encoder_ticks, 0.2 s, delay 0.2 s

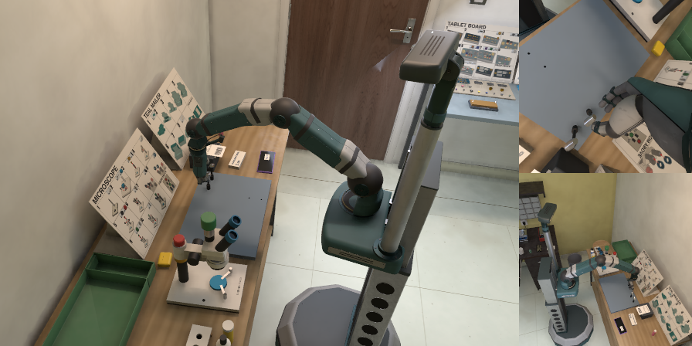R joints 1 52 69 58 -102, 663 -51 130, 10 -59 -80, -14 79 -60, 31, tips 15 24 124, 24 70 126, 6 70 125. Torso joints 660. Base. Camera 42 1157 1321, 23 -71 -66, -94 -34 4
2064,2644,2838,2713,892,31,15,24,124,24,70,126,6,70,125,660,0,0,2048

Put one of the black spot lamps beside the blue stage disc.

2069,2653,2835,2706,890,31,16,24,124,23,69,126,6,70,125,660,0,0,2048
